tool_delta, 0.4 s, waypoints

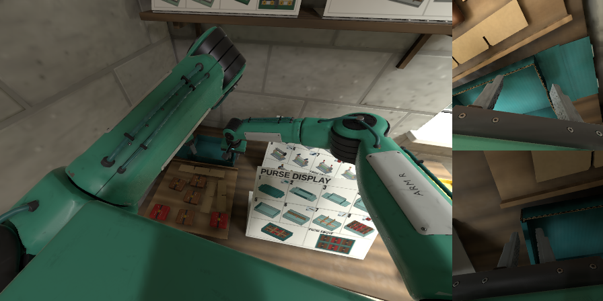R 37 603 484, 3 99 13, -97 0 23, 26. L -190 582 531, 12 99 5, -66 4 75, 75. Base. Head 17 49. Camera 1527, 0 75 66, 100 0 0

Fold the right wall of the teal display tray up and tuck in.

R502500516 L501513502506497468500 B500500500 E501500
